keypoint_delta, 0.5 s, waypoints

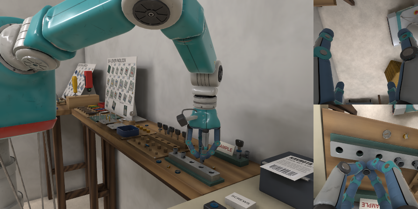R 121 249 650, -2 100 1, 4 0 100, 7, tips 0 -9 123, 11 0 122, 0 11 124, -10 0 123. L -712 56 1272, 0 100 0, 96 0 -26, 126, tips 0 73 123, 73 0 123, 0 -73 123, -73 0 123. Base. Camera 294, 0 18 98, 100 0 0

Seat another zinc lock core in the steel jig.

R476492509494501510501501494t500507497i492500496m500488494r509500495 Lt500500500i500500499 B500500500
